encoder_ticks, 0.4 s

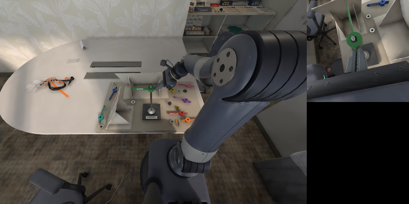R joints 2 18 101 43 70 69, 424 130 317, 0 64 -77, 100 0 1, 2. Torso joints 505. Base. Head 0 56. Camera 12 153 778, 56 0 -83, 0 -100 0
2072,2249,3197,2539,2839,2832,2,505,0,0,2048,2047,2686

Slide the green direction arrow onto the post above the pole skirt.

2071,2261,3207,2546,2821,2815,0,505,0,0,2048,2047,2686
